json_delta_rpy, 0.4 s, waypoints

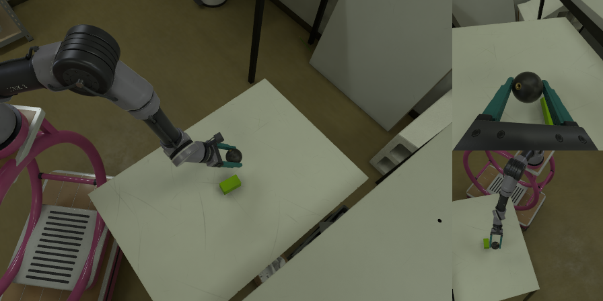R 319 -812 812, 30 -66 -69, -91 -41 1, 59. Camera -139 -837 1828, 43 5 -90, 12 -99 0

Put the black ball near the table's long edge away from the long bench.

{"arm": {"position": {"x": 150.9, "y": 25.6, "z": -3.3}, "rotation": {"roll": 0.2, "pitch": -0.2, "yaw": 13.8}, "grip": 0.61}}
